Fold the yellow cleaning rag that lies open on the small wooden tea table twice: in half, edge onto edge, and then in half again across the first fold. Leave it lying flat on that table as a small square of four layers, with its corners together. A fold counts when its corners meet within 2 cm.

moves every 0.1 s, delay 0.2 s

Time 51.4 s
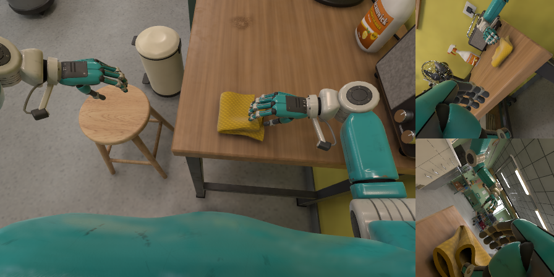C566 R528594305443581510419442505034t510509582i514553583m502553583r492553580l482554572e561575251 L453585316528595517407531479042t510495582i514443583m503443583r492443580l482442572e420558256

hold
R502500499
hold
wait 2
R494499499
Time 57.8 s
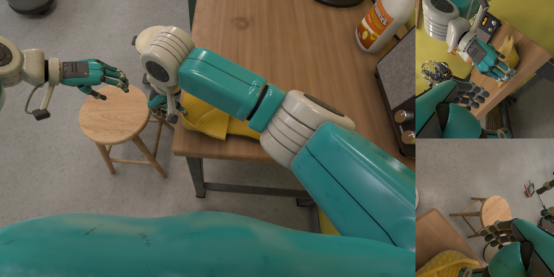C566 R481594309538592504408537515042t510505582i514557583m503557582r492557580l482557573e530558279 L453585316528595517407531479042t510495582i514443583m503443583r492443580l482442572e420559256

R530464500501503507500e538481510
R542473500501503507500e545491503
R548484500500503507500e546503494
R550492500501504507500
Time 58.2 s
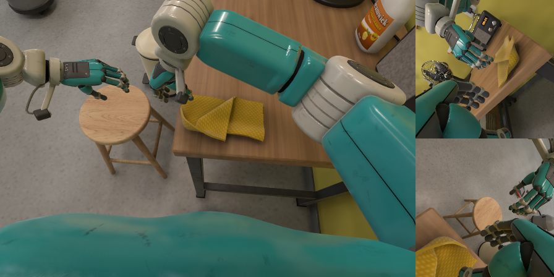C566 R488580310531595504406530518042t510505582i514557583m503557582r492557580l482557573e539549284 L454585316528595517407531479042t510495582i514443583m503443583r492443580l482442572e420559256

R551499500501504506500
R551504500501503506500
R551508500500503507500
R549512499500503507500
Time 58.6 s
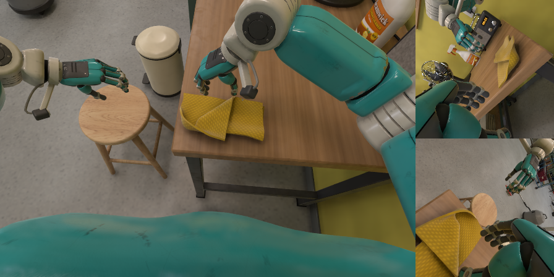C566 R511578311520598504405519524042t510505582i514557583m503557582r492557580l482557573e563551276 L453585316528595517407531479042t510495582i514443583m503443583r492443580l482442572e420559256

R546515499501503506500
R541516499501503505500
R532515499501502504500
R523512499500502503500
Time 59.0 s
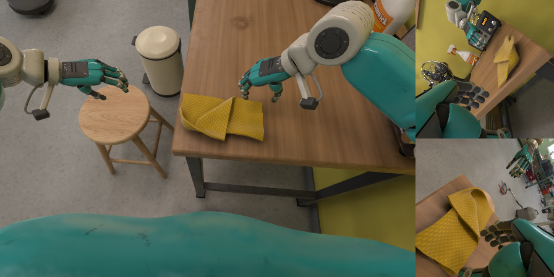C566 R529584311511599504405510528042t510505582i514557583m503557582r492557580l482557573e575553265 L453585316528595517407531479042t510495582i514443583m503443583r492443580l482442572e419559256

R512507499500501502500
hold
hold
hold
